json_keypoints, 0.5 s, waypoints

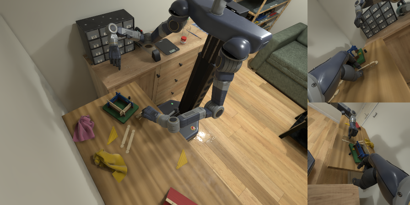R 465 -300 132, 5 15 -99, 34 93 16, 21, tips 15 22 124, 15 72 126, 6 43 74, -10 40 66, -21 39 60. L 471 72 31, 13 -47 -87, -30 82 -48, 0, tips 15 -39 124, 16 -55 126, 6 -44 71, -10 -40 63, -22 -39 57. Base. Camera 777 496 904, -37 -44 -82, -83 55 8
{"right": {"points": [459.0, -317.8, 250.8, 458.3, -318.8, 129.0, 472.2, -280.8, 135.6], "thumb": [15.3, 21.7, 124.4], "index": [15.2, 72.0, 125.9], "middle": [6.4, 43.5, 74.1], "ring": [-10.1, 40.2, 66.2], "little": [-21.2, 38.7, 59.6]}, "left": {"points": [455.5, 128.3, 135.4, 467.5, 80.2, 25.7, 473.6, 63.7, 35.4], "thumb": [15.2, -39.1, 124.3], "index": [16.3, -55.2, 125.9], "middle": [5.9, -43.9, 70.7], "ring": [-10.1, -40.4, 62.7], "little": [-21.8, -39.2, 56.7]}, "base": [0.0, 0.0, 0.000]}

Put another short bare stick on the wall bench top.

{"right": {"points": [459.1, -318.4, 250.7, 458.5, -319.3, 129.0, 471.8, -281.4, 135.4], "thumb": [15.4, 21.8, 124.4], "index": [15.1, 72.1, 125.9], "middle": [6.3, 43.4, 74.1], "ring": [-10.2, 39.7, 66.2], "little": [-20.9, 38.7, 59.7]}, "left": {"points": [455.2, 129.0, 124.6, 467.3, 80.9, 14.9, 473.3, 64.5, 24.6], "thumb": [15.0, -41.8, 124.6], "index": [16.5, -52.2, 124.6], "middle": [5.9, -43.9, 70.6], "ring": [-10.2, -40.5, 62.6], "little": [-21.3, -39.1, 58.0]}, "base": [0.1, 0.0, 0.000]}
